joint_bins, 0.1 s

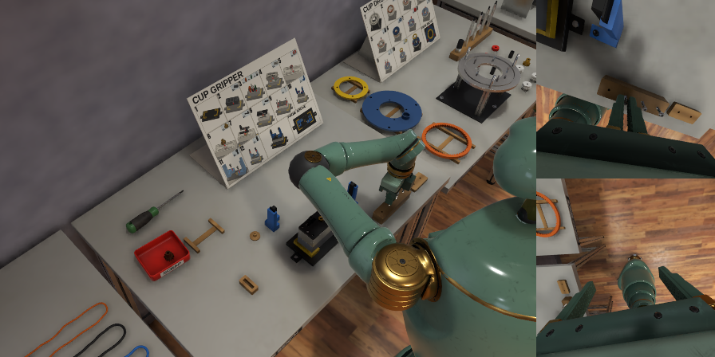R joints 143 84 -113 131 -119 129 -128, 330 -360 233, 0 0 -100, -77 -64 0, 110. L joints 98 19 -101 103 -122 95 95, 436 40 60, 0 0 -100, 63 -78 0, 8. Torso joints 305. Base. Camera -325 598 1184, 62 -17 -76, -26 -97 0

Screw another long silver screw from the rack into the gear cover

128 128 128 128 128 128 128 255 131 128 129 129 130 130 127 0 128 128 128 128
